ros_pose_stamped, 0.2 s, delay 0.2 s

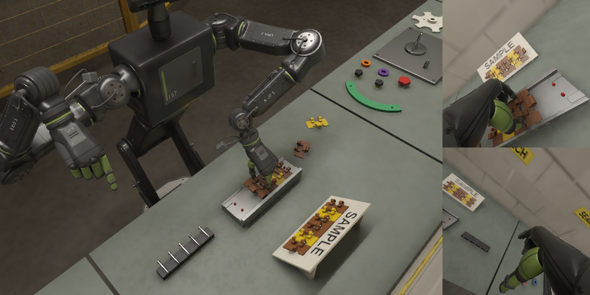R 296 -404 401, 0 0 -100, 100 0 0, 72, tips 15 -12 123, 15 106 124, 6 44 75, -10 40 66, -21 39 60. L 422 22 72, 0 0 -100, -100 0 0, 22, tips 15 -21 124, 15 -71 125, 6 -45 63, -10 -43 56, -22 -42 51. Base. Camera 872 -555 1066, -49 45 -75, 70 72 -3
right_pose: {position: {x: 0.2961, y: -0.4043, z: 0.4013}, orientation: {x: -0.707, y: -0.707, z: 0.000, w: 0.001}}
right_gripper: {position: 0.0719}
right_thumb: {thumb_x: 0.0151, thumb_y: -0.0123, thumb_z: 0.1230}
right_index: {index_x: 0.0154, index_y: 0.1055, index_z: 0.1238}
right_middle: {middle_x: 0.0059, middle_y: 0.0437, middle_z: 0.0747}
right_ring: {ring_x: -0.0097, ring_y: 0.0404, ring_z: 0.0663}
right_little: {little_x: -0.0211, little_y: 0.0390, little_z: 0.0599}
left_pose: {position: {x: 0.4219, y: 0.0217, z: 0.0722}, orientation: {x: -0.709, y: 0.706, z: 0.000, w: 0.002}}
left_gripper: {position: 0.0219}
left_thumb: {thumb_x: 0.0152, thumb_y: -0.0214, thumb_z: 0.1241}
left_index: {index_x: 0.0154, index_y: -0.0715, index_z: 0.1248}
left_middle: {middle_x: 0.0065, middle_y: -0.0451, middle_z: 0.0631}
left_ring: {ring_x: -0.0105, ring_y: -0.0427, ring_z: 0.0559}
left_little: {little_x: -0.0220, little_y: -0.0419, little_z: 0.0511}
base: {forward: 0.0000, left: 0.0000, turn_left: 0.000}

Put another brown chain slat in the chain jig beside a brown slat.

right_pose: {position: {x: 0.2964, y: -0.4044, z: 0.4012}, orientation: {x: -0.707, y: -0.707, z: -0.001, w: 0.001}}
right_gripper: {position: 0.0718}
right_thumb: {thumb_x: 0.0149, thumb_y: -0.0119, thumb_z: 0.1231}
right_index: {index_x: 0.0157, index_y: 0.1056, index_z: 0.1242}
right_middle: {middle_x: 0.0060, middle_y: 0.0437, middle_z: 0.0746}
right_ring: {ring_x: -0.0098, ring_y: 0.0406, ring_z: 0.0662}
right_little: {little_x: -0.0206, little_y: 0.0389, little_z: 0.0600}
left_pose: {position: {x: 0.4252, y: 0.0243, z: 0.0591}, orientation: {x: -0.712, y: 0.702, z: 0.001, w: -0.007}}
left_gripper: {position: 0.0066}
left_thumb: {thumb_x: 0.0163, thumb_y: -0.0361, thumb_z: 0.1211}
left_index: {index_x: 0.0174, index_y: -0.0575, index_z: 0.1219}
left_middle: {middle_x: 0.0065, middle_y: -0.0444, middle_z: 0.0629}
left_ring: {ring_x: -0.0107, ring_y: -0.0430, ring_z: 0.0556}
left_little: {little_x: -0.0216, little_y: -0.0419, little_z: 0.0510}
base: {forward: -0.0002, left: 0.0000, turn_left: 0.000}
